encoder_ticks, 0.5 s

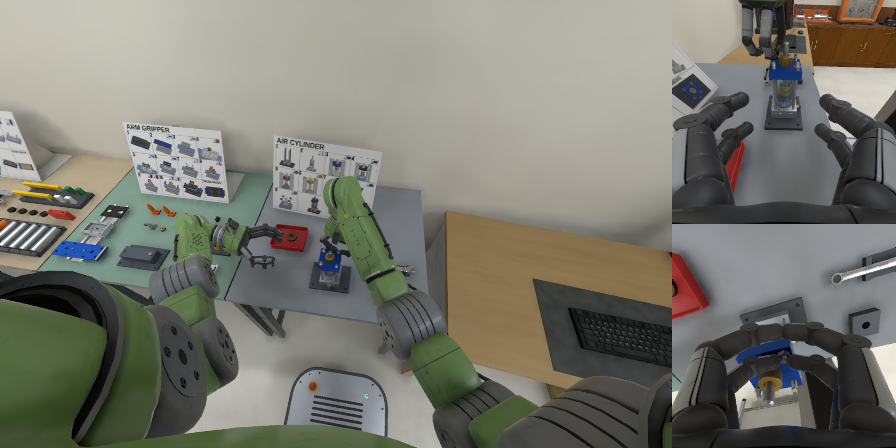R joints -31 5 58 41 133 130 -91, 500 53 150, 0 0 -100, -26 -97 0, 0, tips 19 -7 130, 18 5 130, -18 11 131, -18 -12 131. L joints 39 16 45 8 135 -165 42, 461 259 160, 0 -97 -26, -100 0 0, 72, tips 18 44 147, 18 -44 147, -18 -43 147, -18 44 146. Torso joints 811. Base. Camera 106 13 828, 58 8 -81, 14 -99 0
1697,2106,2702,2519,3556,3532,1008,0,19,-7,130,18,5,130,-18,11,131,-18,-12,131,2487,2232,2561,2143,3579,168,2522,72,18,44,147,18,-44,147,-18,-43,147,-18,44,146,811,0,0,2048

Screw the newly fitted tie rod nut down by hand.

1702,2090,2661,2606,3516,3591,1410,0,19,-1,126,18,-4,125,-18,-2,124,-18,0,124,2487,2232,2561,2142,3579,168,2522,72,18,44,147,18,-44,147,-18,-44,147,-18,44,147,811,0,0,2048
